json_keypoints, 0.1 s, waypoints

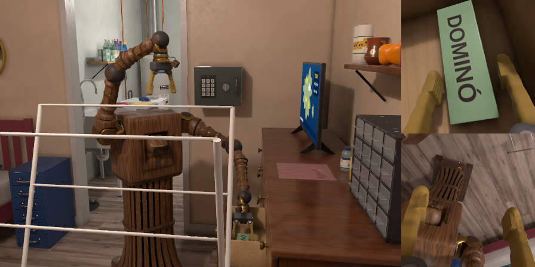R 414 -125 1294, 0 0 -100, 0 -100 0, 100. L 607 171 603, 49 -49 -72, -71 -70 0, 73. Camera 1734 -894 1427, -79 58 -20, 59 80 -1
{"right": {"points": [414.1, -124.8, 1414.1, 413.7, -65.0, 1294.0, 413.8, -185.0, 1294.2]}, "left": {"points": [548.8, 230.4, 689.3, 574.1, 138.6, 602.6, 640.3, 204.2, 602.6]}}

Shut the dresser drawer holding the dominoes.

{"right": {"points": [413.7, -125.0, 1414.1, 413.5, -65.1, 1294.1, 413.6, -185.1, 1294.2]}, "left": {"points": [548.3, 229.1, 721.9, 574.5, 139.1, 634.7, 638.2, 201.9, 634.8]}}
